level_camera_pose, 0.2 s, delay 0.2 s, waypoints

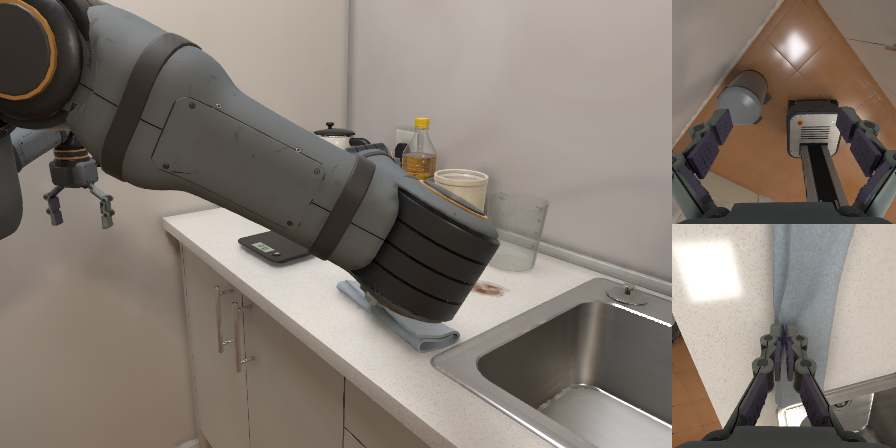R 69 363 727, 10 96 24, 85 -21 48, 2. L -545 348 999, 0 100 0, 99 0 -14, 106. Camera 412, 0 32 95, 100 -1 0
R517591432510596524585479548002 L364587500500600500599500486106

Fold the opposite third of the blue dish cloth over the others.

R513594430520593531582467546000
